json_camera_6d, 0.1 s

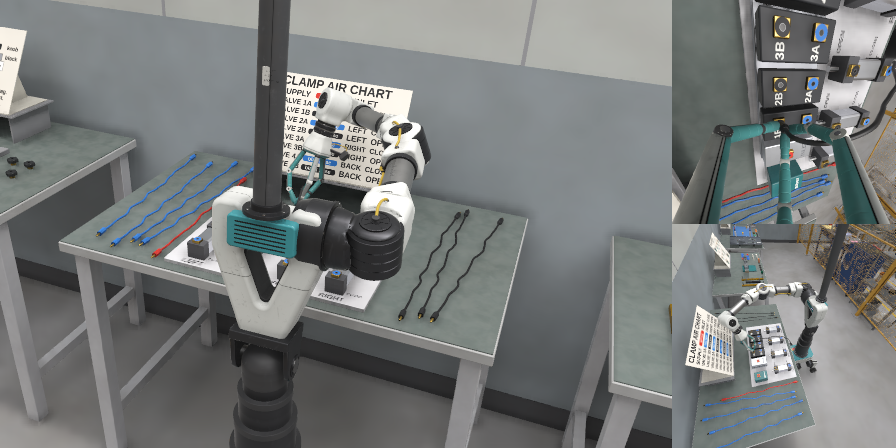R -109 -65 1890, -35 91 21, -68 -10 -73, 8, tips 0 -14 199, 6 8 199, -6 5 198. Base. Camera 1803, 5 -87 -48
{"arm": {"position": [-0.109, -0.065, 1.890], "rotation": [0.645, 0.399, -0.652, -0.678, -0.095, -0.729], "gripper": 0.008, "thumb": [0.000, -0.014, 0.199], "index": [0.006, 0.008, 0.199], "middle": [-0.006, 0.005, 0.198]}, "base": [0.000, 0.000, 0.000]}

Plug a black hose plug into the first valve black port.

{"arm": {"position": [-0.109, -0.063, 1.891], "rotation": [0.646, 0.397, -0.652, -0.678, -0.096, -0.729], "gripper": 0.000, "thumb": [0.000, -0.003, 0.196], "index": [-0.002, -0.002, 0.195], "middle": [0.001, -0.001, 0.195]}, "base": [0.000, 0.000, 0.000]}
